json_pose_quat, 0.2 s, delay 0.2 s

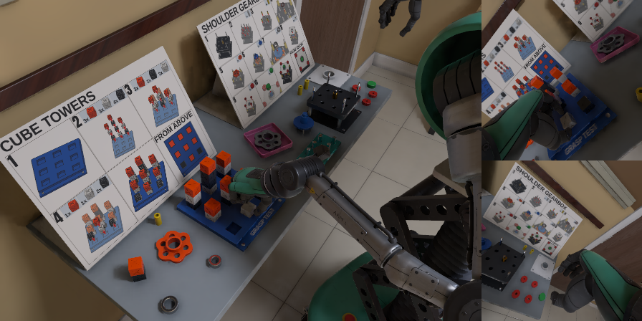R 431 -172 1034, 9 2 -100, 97 22 10, 40, tips 15 19 124, 21 74 125, 4 74 125, -12 75 122, -27 77 109. L 288 407 840, 4 9 -100, -98 -19 -6, 18, tips 15 -24 124, 15 -71 125, 7 -45 64, -10 -43 56, -22 -41 51. Camera -134 738 1519, 57 -41 -71, -58 -82 1
{"right": {"position": [0.431, -0.172, 1.034], "rotation": [0.032, 0.622, 0.782, 0.036], "gripper": 0.040, "thumb": [0.015, 0.019, 0.124], "index": [0.021, 0.074, 0.125], "middle": [0.004, 0.074, 0.125], "ring": [-0.012, 0.075, 0.122], "little": [-0.027, 0.077, 0.109]}, "left": {"position": [0.288, 0.407, 0.840], "rotation": [0.048, -0.772, 0.634, 0.013], "gripper": 0.018, "thumb": [0.015, -0.024, 0.124], "index": [0.015, -0.071, 0.125], "middle": [0.007, -0.045, 0.064], "ring": [-0.010, -0.043, 0.056], "little": [-0.022, -0.041, 0.051]}}

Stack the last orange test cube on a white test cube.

{"right": {"index": [0.021, 0.075, 0.125]}, "left": {"position": [0.275, 0.444, 0.894], "rotation": [0.042, -0.813, 0.581, -0.017], "gripper": 0.022, "thumb": [0.016, -0.021, 0.124], "index": [0.015, -0.072, 0.125], "middle": [0.006, -0.044, 0.072], "ring": [-0.010, -0.040, 0.065], "little": [-0.021, -0.039, 0.058]}}
